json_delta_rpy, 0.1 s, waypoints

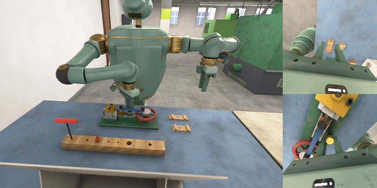R 353 -68 61, 0 0 -100, -83 -56 0, 25. L 382 300 184, 0 0 -100, 99 -17 0, 34. Base. Camera 982 -75 473, -88 10 -46, 10 99 2

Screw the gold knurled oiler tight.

{"right": {"position": {"x": 1.8, "y": 0.3, "z": 0.1}, "rotation": {"roll": -0.1, "pitch": -0.3, "yaw": -17.1}, "grip": 0.14}, "left": {"position": {"x": 0.5, "y": 0.1, "z": -0.4}, "rotation": {"roll": 0.2, "pitch": -0.2, "yaw": 0.4}}, "base": {"forward": -0.1, "left": 0.0, "turn_left": 0.0}}
